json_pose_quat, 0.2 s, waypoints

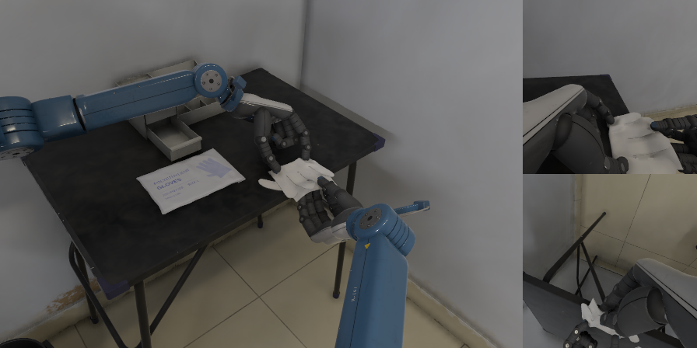R 869 105 6, 33 94 6, 0 7 -100, 0, tips 20 56 177, 30 74 179, 6 74 178, -17 70 172, -39 73 155. L 867 225 17, -5 -64 -77, -100 1 6, 44, tips 23 -21 176, 30 -111 178, 9 -62 105, -14 -57 94, -31 -56 85. Camera 264 -392 683, 49 59 -64, 78 -63 2
{"right": {"position": [0.869, 0.105, 0.006], "rotation": [0.720, -0.674, 0.122, -0.111], "gripper": 0.000, "thumb": [0.020, 0.056, 0.177], "index": [0.030, 0.074, 0.179], "middle": [0.006, 0.074, 0.178], "ring": [-0.017, 0.070, 0.172], "little": [-0.039, 0.073, 0.155]}, "left": {"position": [0.867, 0.225, 0.017], "rotation": [0.262, 0.669, -0.660, 0.221], "gripper": 0.044, "thumb": [0.023, -0.021, 0.176], "index": [0.030, -0.111, 0.178], "middle": [0.009, -0.062, 0.105], "ring": [-0.014, -0.057, 0.094], "little": [-0.031, -0.056, 0.085]}}

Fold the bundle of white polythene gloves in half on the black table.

{"right": {"position": [0.869, 0.109, 0.015], "rotation": [0.664, -0.729, 0.118, -0.115], "thumb": [0.024, 0.089, 0.164], "index": [0.028, 0.054, 0.171], "middle": [0.007, 0.067, 0.174], "ring": [-0.017, 0.071, 0.172]}, "left": {"position": [0.866, 0.224, 0.014], "rotation": [0.262, 0.670, -0.660, 0.218], "thumb": [0.022, -0.022, 0.176], "little": [-0.030, -0.056, 0.085]}}
